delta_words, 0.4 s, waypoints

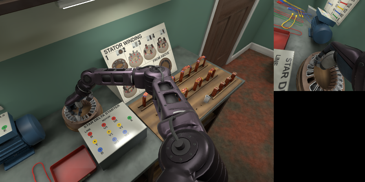R -293 577 396, -2 98 -20, -99 -5 -13, 1, tips 13 28 104, 14 48 106, 5 37 57, -8 35 50, -18 34 46. Base. Camera 674, -3 74 67, 100 4 0

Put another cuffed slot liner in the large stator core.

R right 1 down 6 near 4 tipaway 5 tipleft 1 close 1t500506498i501494498m500500500r500499501l500500500 B500500500
